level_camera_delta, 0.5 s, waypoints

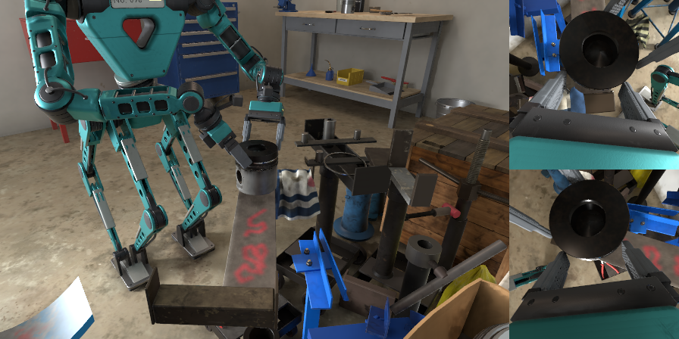R -45 382 846, 51 83 24, 43 0 -90, 89. L 21 381 925, -14 82 -55, -97 1 26, 88. Camera 1000, 0 45 89, 100 0 0

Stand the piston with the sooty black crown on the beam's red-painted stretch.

R512483514504495494494 L485488482494505503495
